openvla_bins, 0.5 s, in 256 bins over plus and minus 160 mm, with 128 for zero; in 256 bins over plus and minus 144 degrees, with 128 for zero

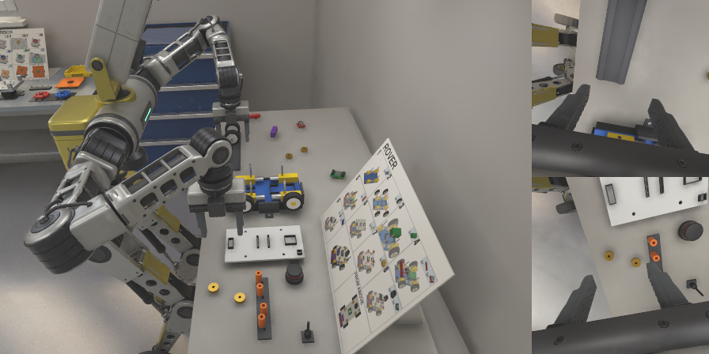R -94 113 825, 2 80 60, 100 -5 3, 66. L -104 -126 1252, 4 80 60, 100 -6 2, 76. Base. Camera 753, -3 -81 -59

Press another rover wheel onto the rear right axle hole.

128 128 128 128 128 128 152 114 85 209 129 128 128 176 128 128 128
